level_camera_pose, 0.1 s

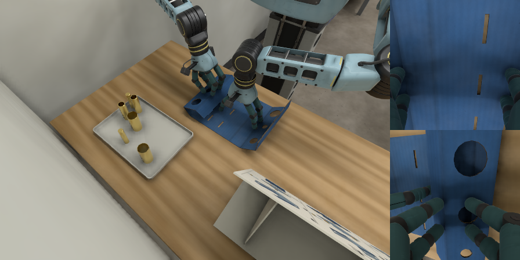R 36 533 534, 26 94 -22, -73 34 60, 23, tips 19 -20 131, 19 19 131, -19 20 131, -19 -22 131. L 134 576 454, 5 100 -5, -77 7 63, 112, tips 19 66 131, 19 -66 131, -19 -66 131, -19 66 131. Base. Camera 594, -3 83 56, 100 3 0
R509633383526594478427534560023t500500500i500500500m500500500r500500500 L533644364505600495423507563112t500500500i500500500m500500500r500500500 B500500500

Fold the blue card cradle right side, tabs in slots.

R510635382520597484425526561025i500501501r500502500 L534646363508599493423510563112t500499500i500499500r500499500
